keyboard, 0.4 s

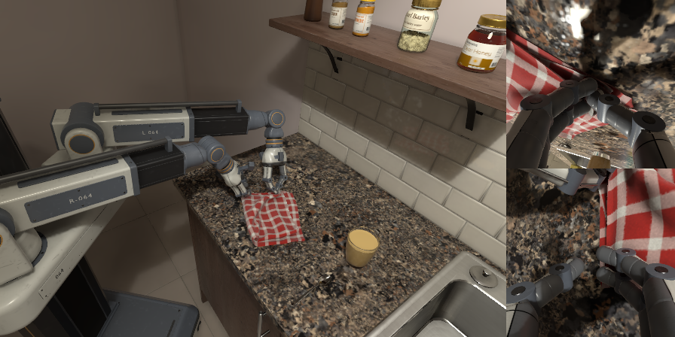R -12 719 817, 40 86 31, 10 29 -95, 11, tips 0 -15 146, 12 14 147, -12 13 146. L 95 722 815, 6 85 -52, 84 24 48, 0, tips 0 4 145, 12 -2 146, -12 -6 147. Camera 744, 1 61 79, 100 -2 0

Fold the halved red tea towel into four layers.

R> z5 middle 0 1 0 L> d7 w1
